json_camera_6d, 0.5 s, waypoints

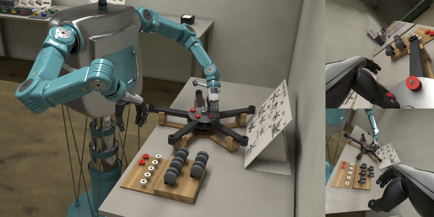R -100 50 1151, -2 89 46, 77 -27 57, 46, tips 15 16 125, 23 77 125, 6 77 126. L 231 38 1729, 0 98 19, -6 -19 98, 92, tips 22 8 124, 24 -99 125, 6 -99 126. Base. Camera 941, 2 -89 -46
{"right": {"position": [-0.100, 0.050, 1.151], "rotation": [-0.634, -0.366, 0.681, 0.773, -0.275, 0.572], "gripper": 0.046, "thumb": [0.015, 0.016, 0.125], "index": [0.023, 0.077, 0.125], "middle": [0.006, 0.077, 0.126]}, "left": {"position": [0.231, 0.038, 1.729], "rotation": [-0.998, 0.009, -0.060, -0.060, -0.192, 0.980], "gripper": 0.092, "thumb": [0.022, 0.008, 0.124], "index": [0.024, -0.099, 0.125], "middle": [0.006, -0.099, 0.126]}, "base": [0.000, 0.000, 0.000]}

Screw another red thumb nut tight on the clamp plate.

{"right": {"position": [-0.100, 0.050, 1.151], "rotation": [-0.634, -0.366, 0.681, 0.773, -0.274, 0.573], "gripper": 0.046, "thumb": [0.015, 0.016, 0.125], "index": [0.023, 0.077, 0.125], "middle": [0.006, 0.077, 0.126]}, "left": {"position": [0.235, 0.016, 1.742], "rotation": [-0.998, 0.008, -0.061, -0.061, -0.232, 0.971], "gripper": 0.075, "thumb": [0.015, -0.002, 0.126], "index": [0.024, -0.092, 0.126], "middle": [0.006, -0.093, 0.125]}, "base": [0.000, 0.000, 0.000]}
